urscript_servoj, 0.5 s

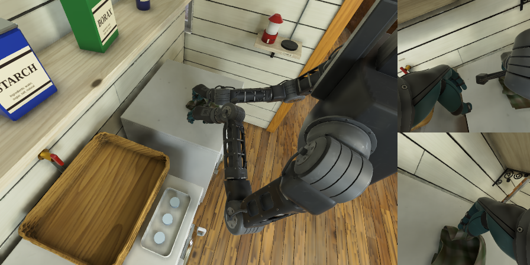R joints 18 21 -46 95 -26 -68 72, 579 -148 75, 33 -11 -94, 89 -29 35, 0, tips 8 51 121, 22 50 126, 4 64 126, -11 42 119. L joints 8 15 -48 118 -21 -80 70, 455 15 149, 22 -21 -95, -95 -27 -17, 36, tips 15 -21 124, 21 -72 125, 4 -72 125, -12 -73 122. Torso joints 503. Base. Camera 188 552 860, 26 -53 -80, -83 -54 9
servoj([0.3068, 0.3710, -0.7988, 1.6522, -0.4541, -1.1900, 1.2626]) # right
rq_move(255) # right
set_thumb([0.008, 0.051, 0.121]) # right
set_index([0.022, 0.050, 0.126]) # right
set_middle([0.004, 0.064, 0.126]) # right
set_ring([-0.011, 0.042, 0.119]) # right
servoj([0.1337, 0.2621, -0.8372, 2.0636, -0.3664, -1.3961, 1.2159]) # left
rq_move(160) # left
set_thumb([0.015, -0.021, 0.124]) # left
set_index([0.021, -0.072, 0.125]) # left
set_middle([0.004, -0.072, 0.125]) # left
set_ring([-0.012, -0.073, 0.122]) # left
set_torso([0.503])
set_base([0.000, 0.000, 0.0000])

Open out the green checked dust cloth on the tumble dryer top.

servoj([0.3089, 0.3739, -0.7926, 1.6746, -0.4442, -1.2072, 1.2467]) # right
set_thumb([0.018, 0.076, 0.107]) # right
set_index([0.019, 0.029, 0.115]) # right
set_middle([0.005, 0.052, 0.121]) # right
set_ring([-0.012, 0.050, 0.121]) # right
rq_move(159) # left
set_ring([-0.012, -0.074, 0.122]) # left
